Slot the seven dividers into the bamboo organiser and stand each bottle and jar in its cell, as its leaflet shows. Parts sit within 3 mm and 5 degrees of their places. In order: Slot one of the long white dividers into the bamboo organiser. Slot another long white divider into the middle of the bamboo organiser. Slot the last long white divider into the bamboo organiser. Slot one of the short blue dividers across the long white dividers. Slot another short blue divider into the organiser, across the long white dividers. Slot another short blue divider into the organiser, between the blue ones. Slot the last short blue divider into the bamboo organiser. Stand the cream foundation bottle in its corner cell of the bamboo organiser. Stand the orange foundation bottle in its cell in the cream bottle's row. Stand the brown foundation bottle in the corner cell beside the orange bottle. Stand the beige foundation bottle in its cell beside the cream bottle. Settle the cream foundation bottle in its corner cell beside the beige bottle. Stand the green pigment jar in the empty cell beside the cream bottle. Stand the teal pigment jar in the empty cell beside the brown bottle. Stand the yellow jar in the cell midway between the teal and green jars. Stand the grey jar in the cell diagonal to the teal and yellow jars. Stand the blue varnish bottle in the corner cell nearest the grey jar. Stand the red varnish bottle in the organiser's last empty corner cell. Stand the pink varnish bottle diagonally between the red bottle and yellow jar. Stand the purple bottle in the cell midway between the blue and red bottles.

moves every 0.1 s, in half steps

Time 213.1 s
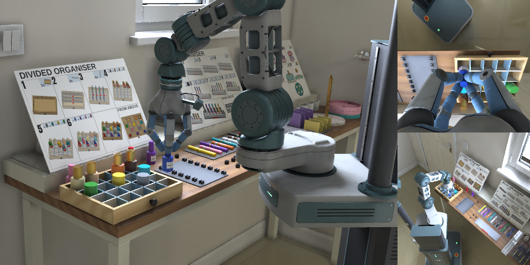C516 R483613584500600500400500490011t500486657i515500657m500516657r485500657e532508548

hold
hold
hold
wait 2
R500512500
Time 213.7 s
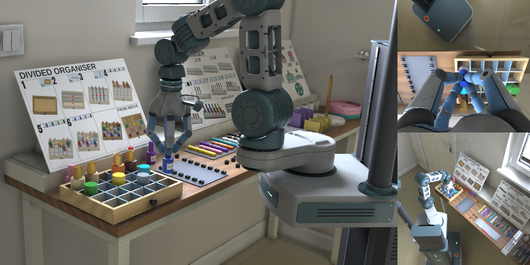C516 R483613584500600500400500490011t500486657i515500657m500516657r485500657e532509548

R500526500
R498542501
R498552501
R500554500
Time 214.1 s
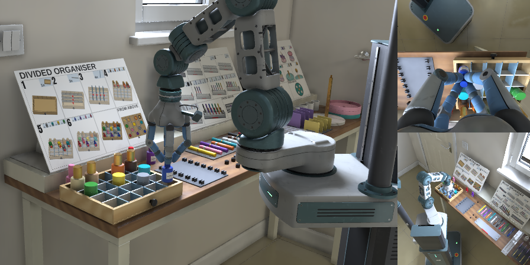C516 R483621584500600500400500490011t500486657i515500657m500516657r485500657e527510551

R503548501e473512517
R503534501e481512510
R500520500
R498510501
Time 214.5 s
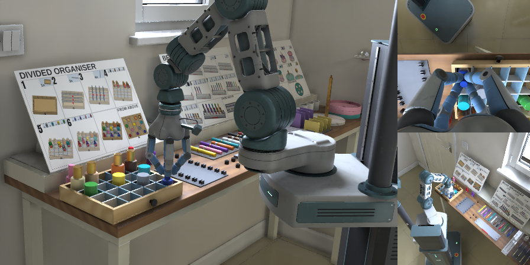C516 R483629584500600500400500490011t500486657i515500657m500516657r485500657e523512554

hold
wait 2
Rt500507496i487500493m500486492r513500493
Rt500503499i496500498m500495498r504500498
Rt500499500i501500500m500501500r499500500
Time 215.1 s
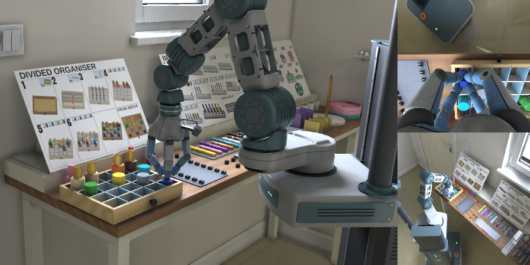C516 R483630584500600500400500490013t500485657i516500657m500516657r484500657e522512554

Rt500497500i503500500m500503500r497500500
Rt500495500i505500500m500505500r495500500
hold
Ri502500500
Ri501500500r498500500
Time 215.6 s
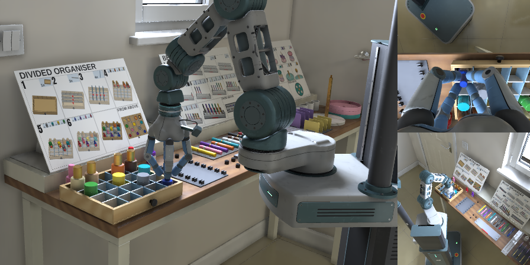C516 R483630584500600500400500490022t500480657i521500657m500521657r480500657e522512554

R500498500t500499500i501500500m500501500
R500488500t500499500r499500500
R500476500t500499500
R499458503
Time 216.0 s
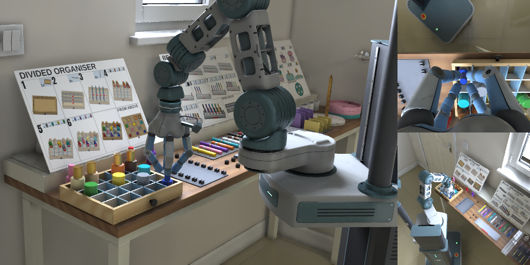C516 R483626584500600500400500490024t500479657i521500657m500522657r479500657e524511553

R496444509
R484452526
R471470544
R459488567
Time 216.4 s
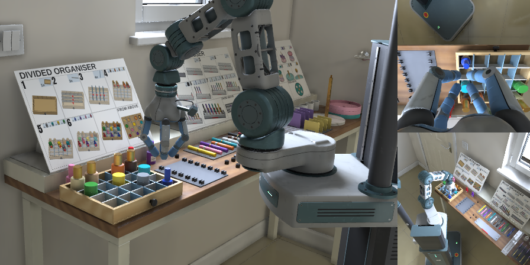C516 R479617591500600501400500490024t500479657i522500657m500522657r479500657e526510553

R450496581t500499500
R447500587
R447500587
R447500587
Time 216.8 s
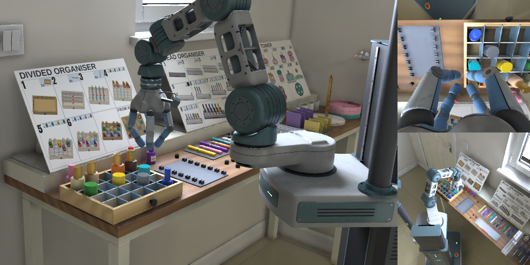C516 R467617609501600500400501490025t500478657i522500657m500522657r479500657e515514567

R447502587
R448506582
R452508575
R461512564
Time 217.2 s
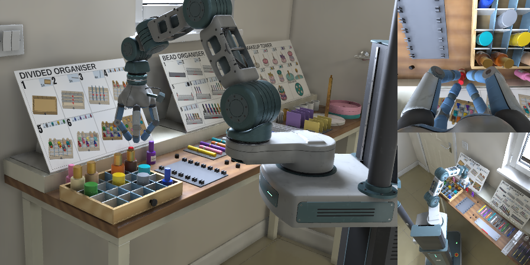C516 R456618626501600500400501490025t500478657i522500657m500522658r478500657e504520581

R471518547
R483518527
R492516511
hold
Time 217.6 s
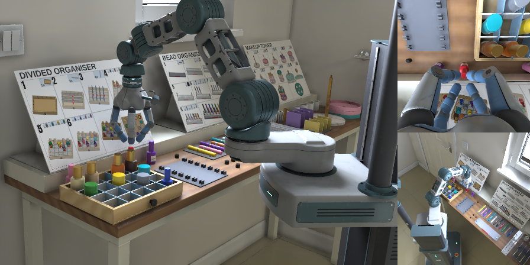C516 R453622631500600500400500490025t500478657i522500657m500522658r478500657e500524588

R501502502
hold
R500500500
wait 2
R499510498t500498500i503500500m500503500r497500500
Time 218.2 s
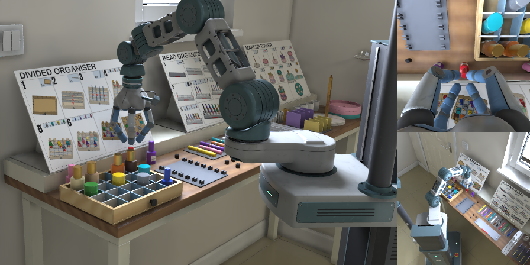C516 R453622631500600500400500490025t500478657i522500657m500522658r478500657e500524588

R499522498
R499534498
R499540498
R499534498
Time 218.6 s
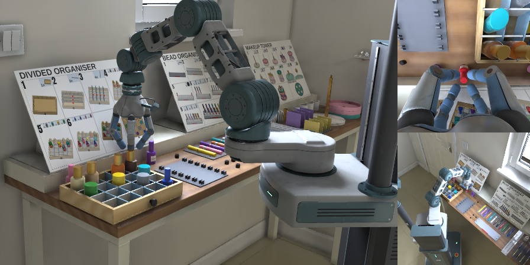C516 R452629631500600500400500490030t500476657i524500657m500525658r476500657e498527589

R498522501500498500500
R500510500
hold
hold
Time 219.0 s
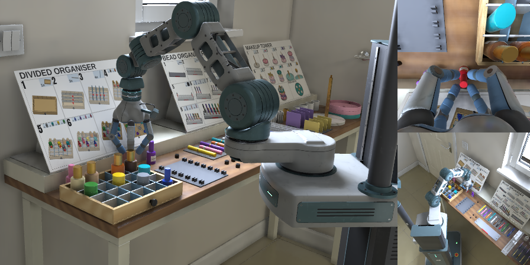C516 R452632631500600500401500489030t500476657i524500657m500525658r476500657e497528590

hold
Rt500504500i496500500m500495500r505500500
hold
Rt500504500i496500500m500495500
Rt500504500i496500500m500495500r505500500
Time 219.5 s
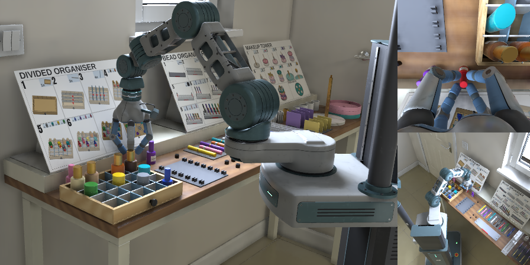C516 R452632631500600500401500489022t500479657i521500657m500520658r480500657e497528590

Rt500504500i496500500m500495500r505500500
Rt500504500i496500500m500495500r505500500
Rt500504500i496500500m500495500r505500500
Rt500499500i495500500m500499500r500500499
Rt500503498i496500498m500494497r505500497
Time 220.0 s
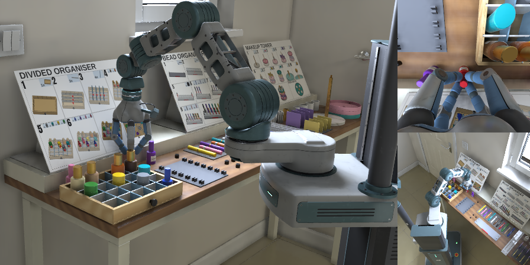C516 R452631631500600500401500489014t500483658i517500658m500516659r484500658e498528590

R500500500t500507496i489500494m500487493r512500493
Rt500509496i488500493m500486492r514500493
Rm500487493
R500492500i489500494
